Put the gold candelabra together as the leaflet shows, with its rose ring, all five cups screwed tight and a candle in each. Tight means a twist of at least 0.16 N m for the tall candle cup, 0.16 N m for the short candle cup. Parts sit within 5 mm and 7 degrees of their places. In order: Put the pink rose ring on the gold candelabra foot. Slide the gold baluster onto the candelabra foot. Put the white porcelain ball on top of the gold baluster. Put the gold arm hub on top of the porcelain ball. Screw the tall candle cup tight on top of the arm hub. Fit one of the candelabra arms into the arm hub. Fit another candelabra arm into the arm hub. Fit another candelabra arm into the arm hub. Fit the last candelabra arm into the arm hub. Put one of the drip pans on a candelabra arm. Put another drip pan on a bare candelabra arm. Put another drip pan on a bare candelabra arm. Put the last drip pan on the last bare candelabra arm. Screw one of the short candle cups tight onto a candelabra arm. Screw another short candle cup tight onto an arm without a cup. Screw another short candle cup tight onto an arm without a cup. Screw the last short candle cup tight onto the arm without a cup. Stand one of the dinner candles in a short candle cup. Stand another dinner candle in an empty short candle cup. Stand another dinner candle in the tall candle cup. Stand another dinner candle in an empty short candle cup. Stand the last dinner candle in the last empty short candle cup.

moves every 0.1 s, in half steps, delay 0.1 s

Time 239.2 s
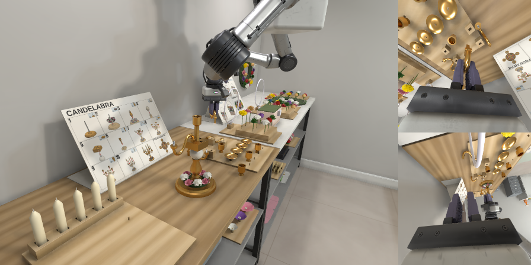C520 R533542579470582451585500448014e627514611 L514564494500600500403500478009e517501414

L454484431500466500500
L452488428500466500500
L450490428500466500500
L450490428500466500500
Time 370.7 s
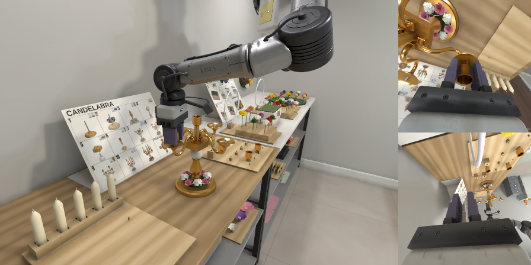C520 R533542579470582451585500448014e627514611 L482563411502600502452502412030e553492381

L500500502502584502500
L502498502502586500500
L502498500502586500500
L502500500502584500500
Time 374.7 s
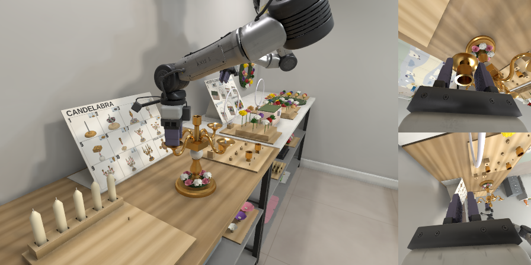C520 R533542579470582451585500448014e627514611 L482563411501600501507499600046e547482377

L500500500500444498500
L500500502498436498500
L500500502498434498500
L500500502498434500500
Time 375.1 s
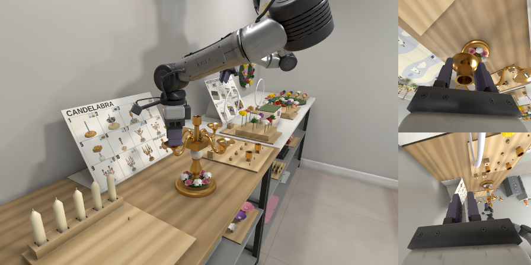C520 R533542579470582451585500448014e627514611 L482563411501600501469499595046e548483377

L500500498500434500500
L500500498500434500500
L500500498498434498500
L500500500498436498500
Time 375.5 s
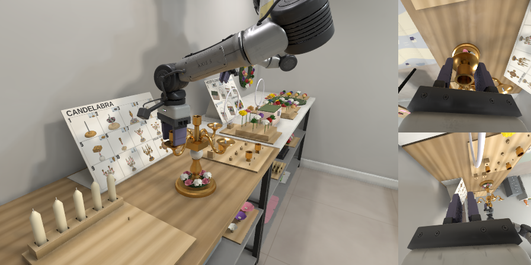C520 R533542579470582451585500448014e627514611 L482563411501600502429500571046e549484378

L500502500498436498500
L500500500500434500500
L498500502500434500500
L500500500500436498500
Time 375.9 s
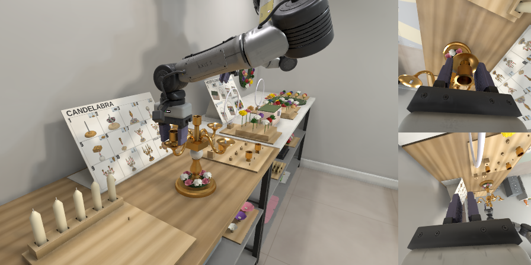C520 R533542579470582451585500448014e627514611 L482563411501600502405501532046e550486378

L500500500498436498500
L500500500498434498500
L500500502498434500500
L500500500500434500500
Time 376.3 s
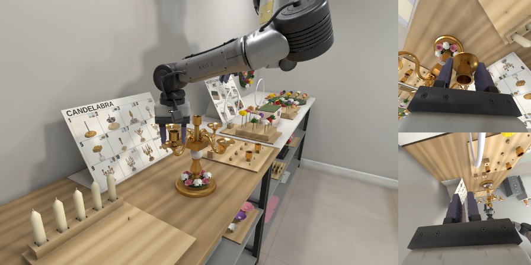C520 R533542579470582451585500448014e627514611 L482563411502600502401502486046e551488379

L500500500500436500500
L500500500500434498500
L502500502498434498500
L500500500498434498500
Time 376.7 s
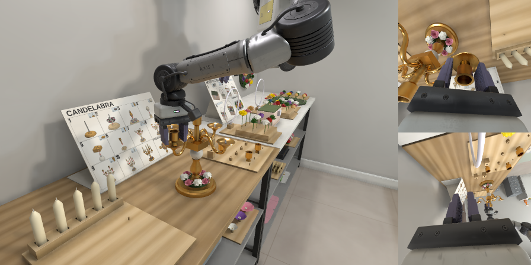C520 R533542579470582451585500448014e627514611 L482563411502600502418503443046e552490380

L500502500498436498500
L500500498500436500500
L500500500500436500500
L500500500500434500500
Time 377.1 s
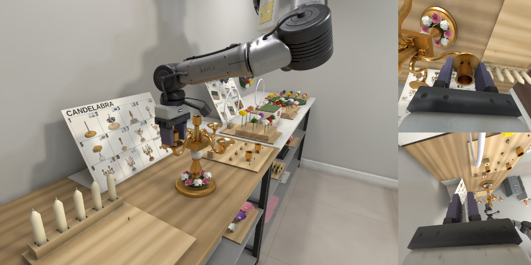C520 R533542579470582451585500448014e627514611 L482563411501600502452503412046e554492381

L498500502498434498500
L500500500498446498500
L500500498500470500500
hold
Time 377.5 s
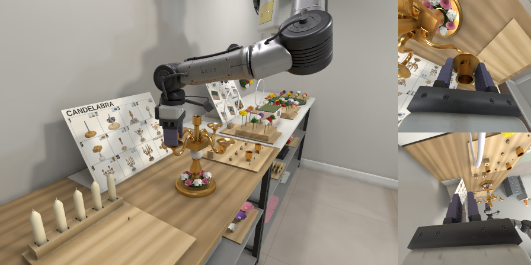C520 R533542579470582451585500448014e627514611 L482563411502600502491502400046e555495382

L500500500500500500500
hold
L500500502
hold
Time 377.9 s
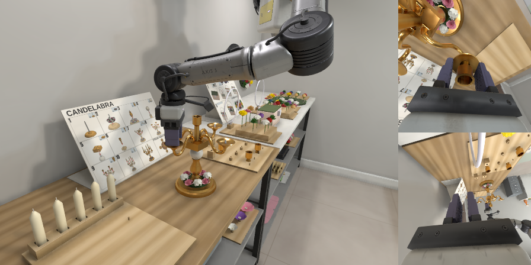C520 R533542579470582451585500448014e627514611 L482563411502600502492502400046e555495382

hold
L500500500500500500496
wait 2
L500500500500500500496
hold
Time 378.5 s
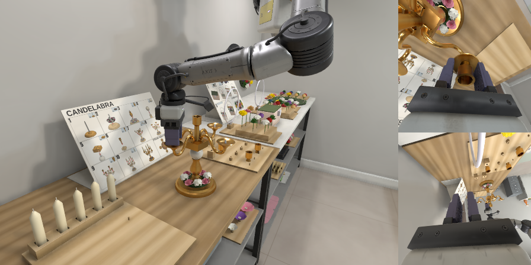C520 R533542579470582451585500448014e627514611 L482563411502600502493502400038e555495382

L500500500500500500496
hold
L500500500500500500496
hold
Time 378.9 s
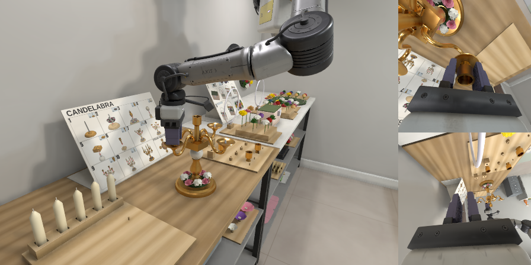C520 R533542579470582451585500448014e627514611 L482563411502600502493502400031e555495382

L500500500500500500496
hold
L500500500500500500496
hold
L500500500500500500505
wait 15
L500500500500516500500
L500500500502548500500
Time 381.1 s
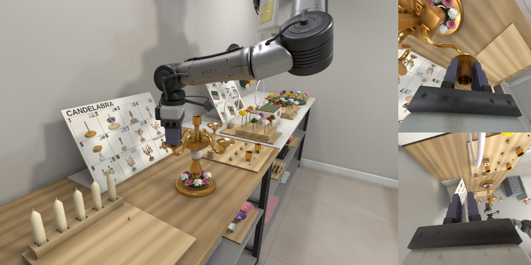C520 R533542579470582451585500448014e627514611 L482563411502600502492502400030e555494382

L500500500502572502500
L500500500502582502500
L500498502502584500500
L500498502502586500500
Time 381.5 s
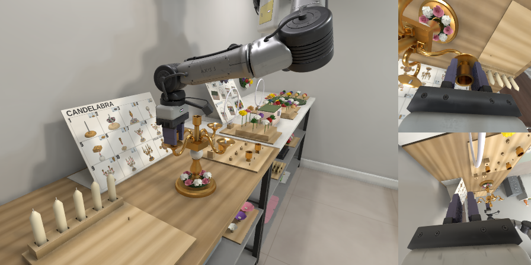C520 R533542579470582451585500448014e627514611 L482563411501600502445502416030e553492381

L502498502502584500500
L502500500502584500500
L502500500502584500500
L500500502504584501500
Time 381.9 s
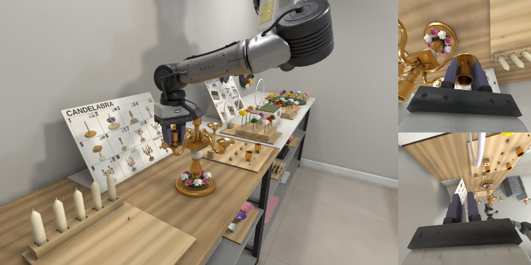C520 R533542578470582451585500448014e627514611 L482563411501600501408502462030e551489379

L502500502502586500500
L502500502502586500500
L500500502502584500500
L500500500502584500500
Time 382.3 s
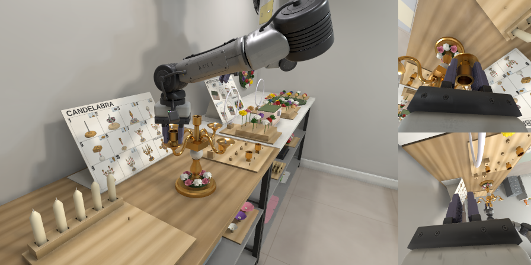C520 R533542578470582451585500448014e627514611 L482563411501600502402501521030e550486379

L500500500500584500500
L500500500500584502500
L500500500502584502500
L500500500502586502500
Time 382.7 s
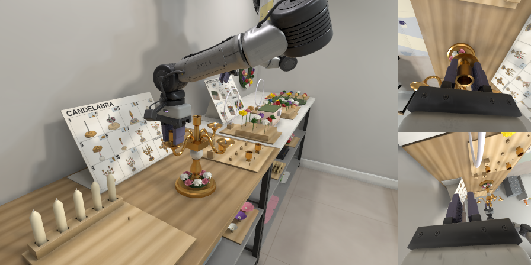C520 R533542579470582451585500448014e627514611 L482563411501600501431500572030e548484378

L502500500502586502500
L502500502502584502500
L502500502502584500500
L500500502500570500500
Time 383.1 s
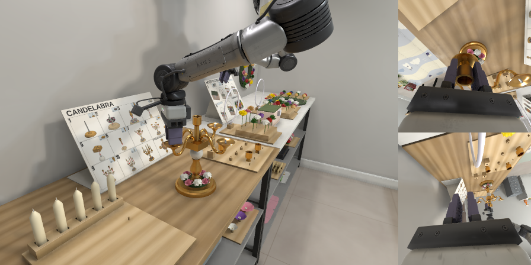C520 R533542578470582451585500448014e627514611 L482563411501600501483499599030e547482377

L500500502500538500500
L502500500502512500500
hold
hold
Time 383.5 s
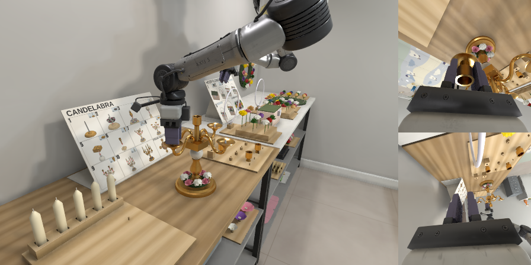C520 R533542579470582451585500448014e627514611 L482563411501600501508499600030e547482377

L500500500500500500516
hold
hold
hold
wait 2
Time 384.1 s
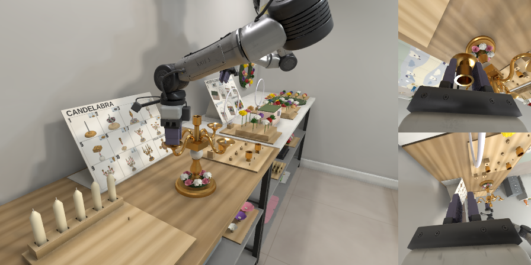C520 R533542579470582451585500448014e627514611 L482563411501600501508499600043e547482377

hold
hold
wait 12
L500500502500488500500
L500500502500464500500
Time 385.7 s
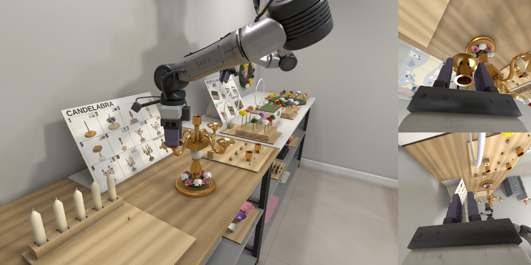C520 R533542579470582451585500448014e627514611 L482563411501600501505499600046e547482377

L500500500498444498500
L500500500498436498500
L500500500498434500500
L500500500500434500500
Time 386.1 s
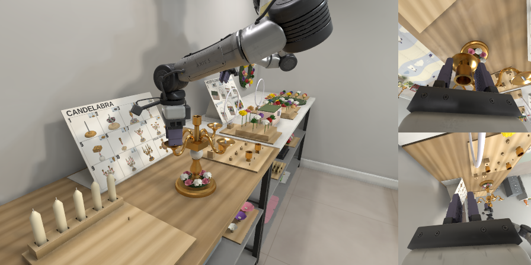C520 R533542579470582451585500448014e627514611 L482563411501600501464500593046e548483378

L502500500500434498500
L500500500500434498500
L500500500498434498500
L500500500498436500500
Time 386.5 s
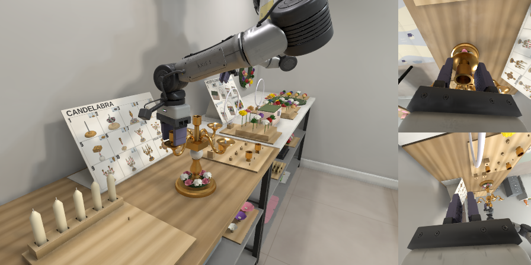C520 R533542579470582451585500448014e627514611 L482563411502600501425500567046e549485378

L500500500498436500500
L500500500500434500500
L500500500500434498500
L500500500498434498500
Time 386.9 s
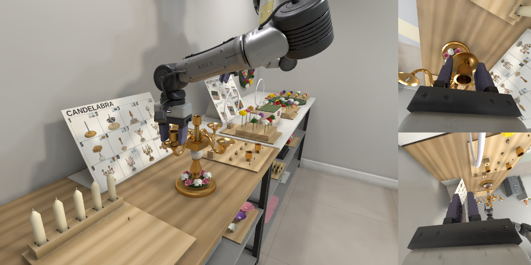C520 R533542579470582451585500448014e627514611 L482563411502600502404501526046e550487379

L498500500498436498500
L498500500500436500500
L500500500500434500500
L502500500498434498500
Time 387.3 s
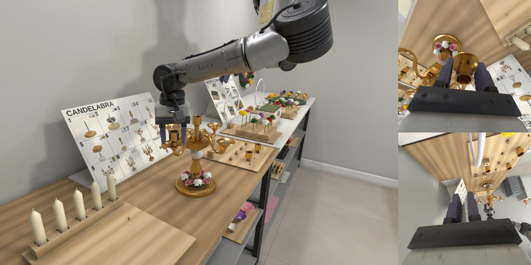C520 R533542579470582451585500448014e627514611 L482563411502600502402502480046e551489379

L500500500498434498500
L500502500500436498500
L500500500500434500500
L500500500498434500500
